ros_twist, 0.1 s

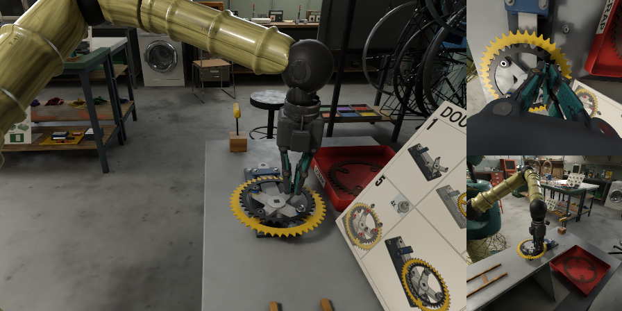R 577 -543 967, 1 0 -100, 42 -91 0, 8. Base. Camera 75 -714 1312, 74 47 -48, 53 -85 0

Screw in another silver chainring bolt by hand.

twist: {linear: {x: -0.004, y: 0.028, z: 0.000}, angular: {x: 0.00, y: -0.04, z: -2.01}}
gripper: {position: 0.007}
cmd_vel: {linear: {x: 0.000, y: 0.000}, angular: {z: 0.00}}
